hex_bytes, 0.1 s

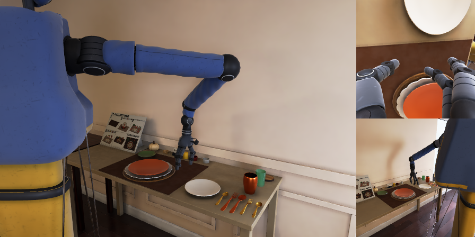R 41 585 1436, -5 99 -10, -66 -11 -75, 92, tips 0 -53 177, 15 91 178, -15 34 178. Base. Camera 676, 0 21 98, 100 0 0

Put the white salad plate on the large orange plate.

8F882C8057F581471E6B0800817800800800800800800800800800800
